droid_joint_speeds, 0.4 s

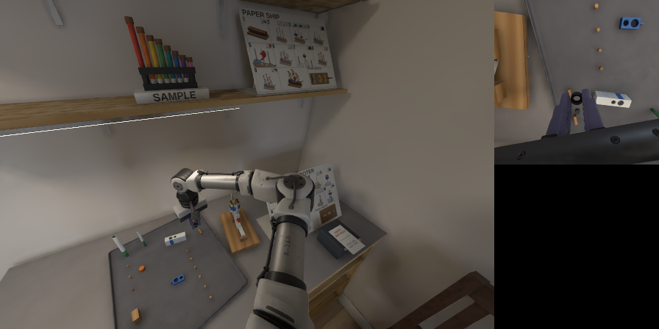R joints 25 99 -98 101 97 -81 32, 708 211 139, 0 0 -100, -68 74 0, 17. Torso joints 684. Base. Head 0 31. Camera 260 0 698, 85 0 -52, 0 -100 0

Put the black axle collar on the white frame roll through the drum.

[0.31, 0.10, 0.11, -0.24, 0.15, -0.12, -0.13, 0.88, -0.002, 0.000, 0.000, 0.000, 0.00, 0.00]
